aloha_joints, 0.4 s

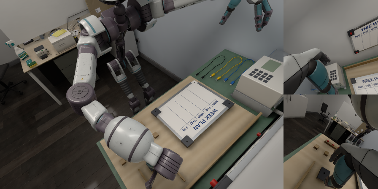R joints 111 35 -102 56 108 -113 -160, 774 -364 96, -1 -1 -100, -100 -4 1, 58, tips 21 19 153, 30 97 155, 6 97 155. L joints 126 49 -66 104 70 -105 62, 720 244 521, 0 0 -100, -97 -26 0, 119, tips 22 14 152, 30 -130 154, 6 -130 154. Torso joints 471. Base. Camera 1022 -424 891, -59 27 -76, 59 79 -18
[2.192, 0.860, -1.152, 1.823, 1.223, -1.836, 1.078, 1.00, 0.022, 0.014, 0.152, 0.030, -0.130, 0.154, 0.006, -0.130, 0.154, 1.939, 0.609, -1.773, 0.978, 1.877, -1.980, -2.792, 0.48, 0.021, 0.019, 0.153, 0.030, 0.097, 0.155, 0.006, 0.097, 0.155, 0.471, 0.000, 0.000, 0.000]

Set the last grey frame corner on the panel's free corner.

[2.192, 0.860, -1.152, 1.823, 1.223, -1.836, 1.078, 1.00, 0.022, 0.014, 0.152, 0.030, -0.130, 0.154, 0.006, -0.130, 0.154, 1.884, 0.589, -1.768, 0.935, 1.852, -1.935, -2.808, 0.48, 0.021, 0.019, 0.153, 0.030, 0.098, 0.155, 0.006, 0.097, 0.155, 0.471, 0.000, 0.000, 0.000]
